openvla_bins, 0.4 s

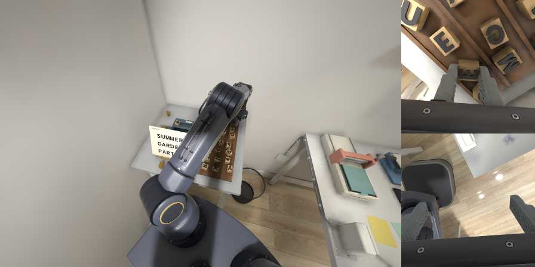R 530 201 159, 0 62 79, 81 46 -36, 110. L 202 -66 875, 0 62 79, -50 -68 53, 27. Base. Head 36 52. Camera 1484, 0 -62 -79

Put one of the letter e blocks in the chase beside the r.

128 128 128 128 128 128 255 128 123 123 128 128 128 51 128 128 128 128 128
